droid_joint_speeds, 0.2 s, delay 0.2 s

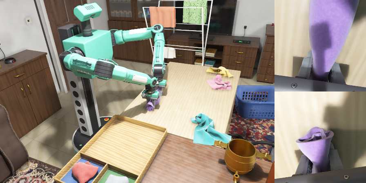R joints 99 20 -123 93 -83 59 -26, 586 -75 794, 0 0 -100, -99 -10 0, 27. L joints 98 24 -123 98 94 -60 -13, 570 101 794, 0 0 -100, -99 -11 0, 27. Torso joints 584. Base. Camera 1141 -1219 1668, -43 75 -51, 88 46 -7

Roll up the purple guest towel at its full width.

[0.00, 0.00, 0.00, 0.00, 0.01, 0.00, 0.00, 0.75, 0.00, 0.00, 0.00, 0.00, 0.00, 0.01, 0.00, 0.62, 0.000, 0.000, 0.000, 0.00]
